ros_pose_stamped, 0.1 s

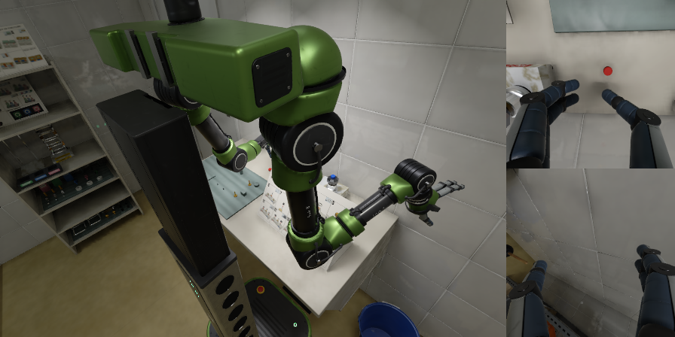R 539 -436 294, 78 -37 -50, 51 -9 86, 126, tips 0 -75 146, 12 74 147, -12 74 147. L 566 356 113, 0 -5 -100, 13 99 -5, 32, tips 0 25 145, 12 -25 146, -12 -24 146. Base. Camera -224 -471 939, 48 63 -61, 73 -67 -12
right_pose: {position: {x: 0.5388, y: -0.4357, z: 0.2944}, orientation: {x: 0.699, y: 0.513, z: 0.237, w: 0.439}}
right_gripper: {position: 0.1261}
right_thumb: {thumb_x: 0.0000, thumb_y: -0.0749, thumb_z: 0.1456}
right_index: {index_x: 0.0115, index_y: 0.0737, index_z: 0.1467}
right_middle: {middle_x: -0.0115, middle_y: 0.0737, middle_z: 0.1467}
left_pose: {position: {x: 0.5662, y: 0.3556, z: 0.1126}, orientation: {x: 0.065, y: 0.998, z: -0.025, w: 0.002}}
left_gripper: {position: 0.0324}
left_thumb: {thumb_x: 0.0000, thumb_y: 0.0251, thumb_z: 0.1451}
left_index: {index_x: 0.0115, index_y: -0.0245, index_z: 0.1462}
left_middle: {middle_x: -0.0115, middle_y: -0.0242, middle_z: 0.1461}
base: {forward: 0.0000, left: 0.0000, turn_left: 0.000}

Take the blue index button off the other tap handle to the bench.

right_pose: {position: {x: 0.5389, y: -0.4355, z: 0.2944}, orientation: {x: 0.699, y: 0.514, z: 0.237, w: 0.438}}
right_thumb: {thumb_x: 0.0000, thumb_y: -0.0748, thumb_z: 0.1456}
right_index: {index_x: 0.0115, index_y: 0.0736, index_z: 0.1468}
right_middle: {middle_x: -0.0115, middle_y: 0.0736, middle_z: 0.1468}
left_pose: {position: {x: 0.5708, y: 0.2947, z: 0.1532}, orientation: {x: 0.124, y: 0.992, z: -0.029, w: -0.004}}
left_gripper: {position: 0.0329}
left_thumb: {thumb_x: 0.0000, thumb_y: 0.0253, thumb_z: 0.1448}
left_index: {index_x: 0.0115, index_y: -0.0253, index_z: 0.1464}
left_middle: {middle_x: -0.0115, middle_y: -0.0250, middle_z: 0.1462}
base: {forward: 0.0001, left: -0.0001, turn_left: 0.000}
